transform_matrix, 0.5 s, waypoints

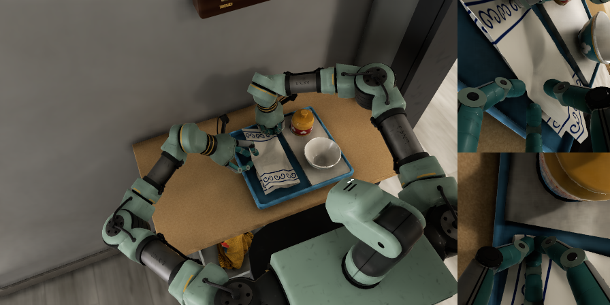R 571 -91 26, 6 -18 -98, -94 33 -12, 0, tips 0 -6 148, 6 3 149, -4 2 149. L 485 24 56, -10 -74 -66, -10 -66 75, 24, tips 0 21 146, 17 -9 146, -17 -10 146. Base. Camera -74 246 1006, 53 -15 -84, -35 -94 -5
right matrix: -0.342 -0.938 0.060 0.571 -0.928 0.327 -0.177 -0.091 0.146 -0.116 -0.982 0.026; gripper: 0.000; thumb: 0.000 -0.006 0.148; index: 0.006 0.003 0.149; middle: -0.004 0.002 0.149
left matrix: 0.990 -0.097 -0.105 0.485 -0.143 -0.657 -0.740 0.024 0.003 0.747 -0.665 0.056; gripper: 0.024; thumb: 0.000 0.021 0.146; index: 0.017 -0.009 0.146; middle: -0.017 -0.010 0.146
base: 0.000 0.000 0.000

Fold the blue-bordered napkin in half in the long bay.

right matrix: -0.339 -0.940 0.043 0.571 -0.929 0.327 -0.172 -0.092 0.148 -0.098 -0.984 0.020; gripper: 0.017; thumb: 0.000 0.010 0.139; index: -0.017 -0.009 0.134; middle: 0.017 -0.010 0.134
left matrix: 0.990 -0.098 -0.106 0.484 -0.144 -0.658 -0.739 0.063 0.002 0.746 -0.665 0.072; gripper: 0.031; thumb: 0.000 0.023 0.146; index: 0.020 -0.011 0.146; middle: -0.020 -0.011 0.146
